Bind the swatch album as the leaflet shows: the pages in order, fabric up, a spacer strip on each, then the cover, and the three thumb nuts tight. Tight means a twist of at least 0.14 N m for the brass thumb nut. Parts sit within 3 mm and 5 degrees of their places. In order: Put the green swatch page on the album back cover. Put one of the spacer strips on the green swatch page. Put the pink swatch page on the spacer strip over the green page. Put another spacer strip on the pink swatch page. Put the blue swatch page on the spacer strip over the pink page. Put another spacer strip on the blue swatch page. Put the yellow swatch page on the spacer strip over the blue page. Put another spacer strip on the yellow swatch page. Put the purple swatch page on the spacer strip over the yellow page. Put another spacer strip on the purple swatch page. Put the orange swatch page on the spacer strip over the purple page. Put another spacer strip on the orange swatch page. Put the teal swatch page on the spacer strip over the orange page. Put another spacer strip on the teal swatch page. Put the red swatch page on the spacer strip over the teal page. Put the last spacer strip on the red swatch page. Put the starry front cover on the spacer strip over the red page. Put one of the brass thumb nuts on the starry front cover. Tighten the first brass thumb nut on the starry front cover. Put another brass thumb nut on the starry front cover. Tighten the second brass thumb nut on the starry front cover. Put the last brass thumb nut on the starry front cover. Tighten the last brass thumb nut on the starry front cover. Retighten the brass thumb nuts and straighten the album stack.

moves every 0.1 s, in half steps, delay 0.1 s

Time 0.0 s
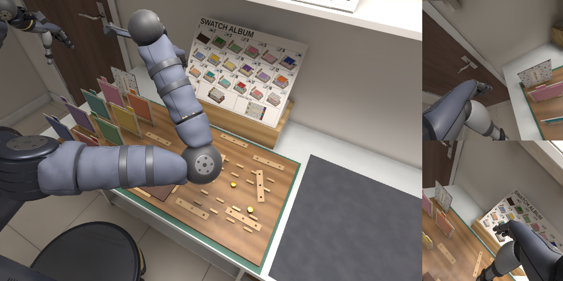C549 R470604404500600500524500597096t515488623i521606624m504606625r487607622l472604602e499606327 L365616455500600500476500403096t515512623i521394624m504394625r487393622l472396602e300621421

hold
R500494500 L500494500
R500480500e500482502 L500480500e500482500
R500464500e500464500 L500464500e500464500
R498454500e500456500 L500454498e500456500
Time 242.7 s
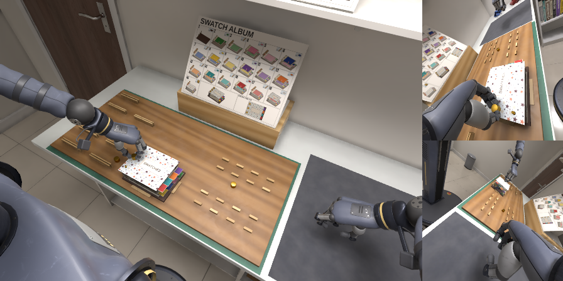C549 R588656309500600500412500548017t517524607i517569607m506543574r490540566l479539560e575593233 L439662374500600500401500489011t516467624i524441625m506440625r490458556l478459551e349570369

L502500500500542500500
L500500498500542500500e494538501
L500500498500546500500
L500500498500566500500e516542514
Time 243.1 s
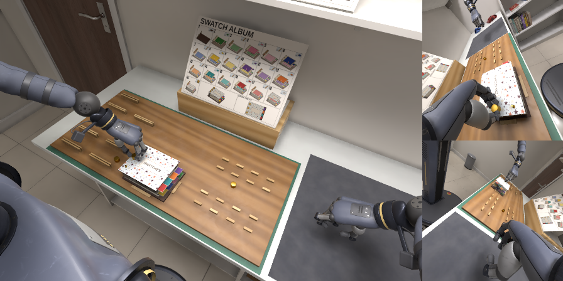C549 R588656309500600500412500548017t517524607i517569607m506543574r490540566l479539560e575593233 L439662374500600500402500520011t515467624i524441625m506440625r490457556l478459551e349575369

L500500498500588500500
L500500498498602500500t497483494l500499500
L500500498498606500500
L503500496500608500500e591506540
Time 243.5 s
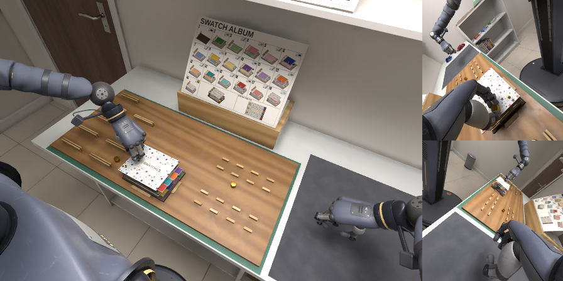C549 R588656309500600500412500548017t517524607i517569607m506543574r490540566l479539560e575593233 L439662374500600500430500572011t515467624i524441625m505440625r490457556l478459551e356582375

L503500496500608500500
L501500496502608500500e597496529
L501500496502608500500
L502500498502608502500e589490516
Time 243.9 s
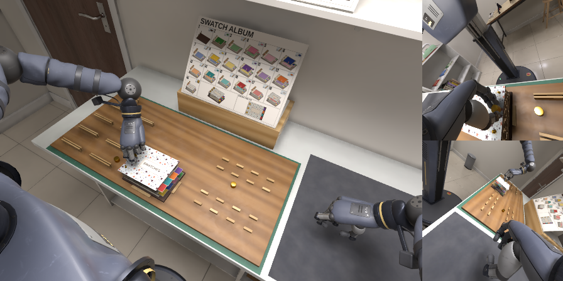C549 R588656309500600500412500548017t517524607i517569607m506543574r490540566l479539560e575592233 L439662374501600500503500600011t515467624i524441625m506441625r490457556l478458551e375583382

L500500498502608502500
L500500498502608502500e572484506
L498500500502608500500i498508497m501505498
L496500499502608500500e546480500
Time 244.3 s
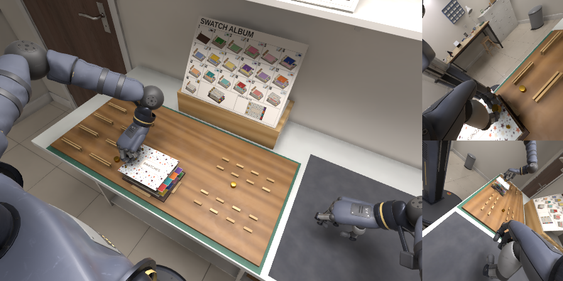C549 R588656309500600500412500548017t517524607i517569607m506543574r490540566l479539560e575593233 L440662374500600499574500567011t514467624i524440625m506442624r490457556l478458551e391581385

L498500500502604500500
L498500502502572500500
L498500502502530500500
hold
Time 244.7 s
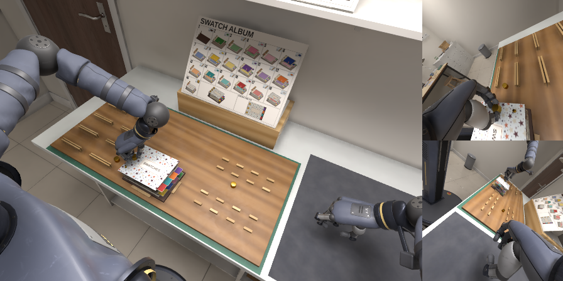C549 R588656309500600500412500548017t517524607i517569607m506543574r490540566l479539560e575592233 L440662373500600499600500505012t514467624i523440625m507441625r490457556l478458551e398578385

hold
L498500502502504500500t499490497i499506498m500503499
L498500502502506500500t500498500i500501500m500501500
L498500502502490500500t500501500i500499500m500499500
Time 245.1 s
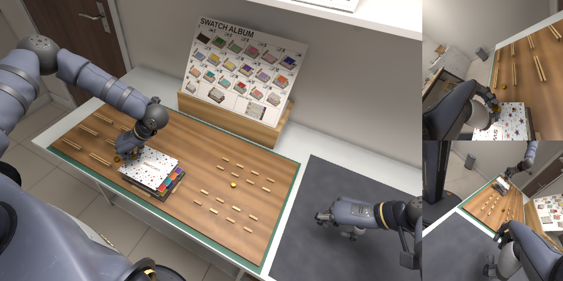C549 R588656309500600500412500548017t517524607i517569607m506543574r490540566l479539560e575592233 L440662374500600500600500501012t514467624i523440625m507441625r490457556l478458551e398577385

L498502502500470500500t500502500i500497500m500497500
L500502500500446500500t500503500i500496500m500496500e490510501
L500502500500424498500t500503499i500496500m500496500
L500500500500408498500e462514501
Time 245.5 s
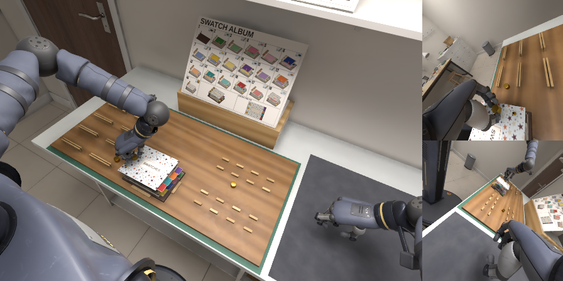C549 R588656309500600500412500548017t517524607i517569607m506543574r490540566l479539560e575593233 L440662374499600500596500529019t514471625i523436625m507438625r490457556l478458551e396580385

L498500500500400500500t500501500m500497500r500501502l500500502
Re502496502 L498500500500396500500t501500500r500502506l501502505e444508497
L500500500500394498500r500501505l501503506
Re500500498 L502498500500394498500t501500500l501501503e423506488
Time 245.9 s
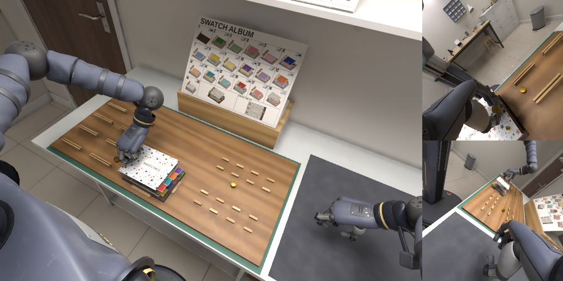C549 R588656309500600500412500548017t517524607i517569607m506543574r490540566l479539560e575591234 L439662373499600500557500582023t514473624i523435625m507435625r490458558l478459553e388581384

L500498500498394498500r501502504l500500502
Re500500500 L498500500500394498500l500500502e410500476
L498500500500394500500r500501503
L500500500500394498500r500499502l501501502
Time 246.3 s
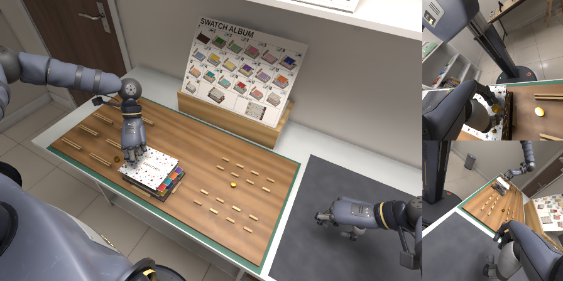C549 R588656309500600500412500548017t517524607i517569607m506543574r490540566l479539560e575591234 L440662374499600500471500596023t515473624i523435625m507434625r491461564l478460558e365582379

Re500502500 L500500500500396498500e415492460
L500498498500402498500
L500498498502408498500
L500500498502420500500
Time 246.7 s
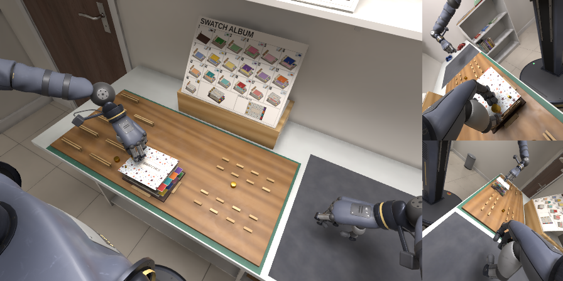C549 R588656309500600500412500548017t517524607i517569607m506543574r490540566l479539560e575592234 L440662374499600499418500557023t515473624i523435625m507434625r490460566l479461559e353581373

L502498498500434498500
L502498498500442498500e476498483
L500500498500442500500e474518482
Re500498500 L500502498500440500500e474534480
